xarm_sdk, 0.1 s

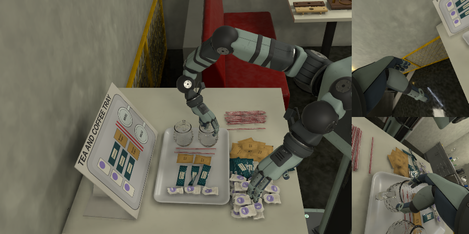R 363 -389 76, 0 0 -100, -32 95 0, 59, tips 13 5 105, 20 76 105, 5 77 105, -8 36 47. L 471 116 367, 0 0 -100, -100 0 0, 81, tips 13 10 103, 18 -89 104, 3 -89 105, -11 -90 102. Base. Camera 842 529 1065, -27 -70 -66, -91 42 -7
right.set_servo_cartesian([363.3, -389.3, 75.6, 179.8, -0.2, -161.6])
right.set_gripper_position(622)
right.move_thumb(12.9, 5.3, 104.5)
right.move_index(20.2, 76.2, 105.4)
right.move_middle(5.0, 77.4, 105.4)
right.move_ring(-8.2, 35.7, 46.5)
left.set_servo_cartesian([470.7, 116.0, 367.2, 179.9, 0.1, -90.0])
left.set_gripper_position(850)
left.move_thumb(12.6, 10.3, 103.3)
left.move_index(17.8, -89.0, 104.3)
left.move_middle(3.4, -89.5, 105.3)
left.move_ring(-10.6, -90.1, 102.1)
base.move(0.0, 0.0, 0.0)

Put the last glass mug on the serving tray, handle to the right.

right.set_servo_cartesian([363.2, -389.7, 75.0, 179.8, -0.2, -161.6])
right.set_gripper_position(632)
right.move_thumb(12.5, 5.3, 104.6)
right.move_index(20.2, 77.1, 105.4)
right.move_middle(4.8, 78.3, 105.3)
left.set_servo_cartesian([470.7, 115.8, 367.2, 179.9, 0.0, -90.0])
base.move(-0.2, 0.0, 0.0)
